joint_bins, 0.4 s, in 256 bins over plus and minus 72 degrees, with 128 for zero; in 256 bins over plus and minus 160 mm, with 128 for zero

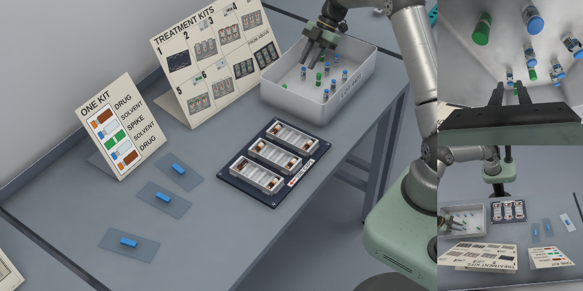R joints 40 54 9 70 28 76 53, 592 -235 66, 9 62 -78, -99 15 0, 28. Torso joints 525. Camera -238 1083 1312, 48 -50 -72, -77 -64 -6

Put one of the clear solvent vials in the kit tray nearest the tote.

128 131 128 129 128 125 126 64 128
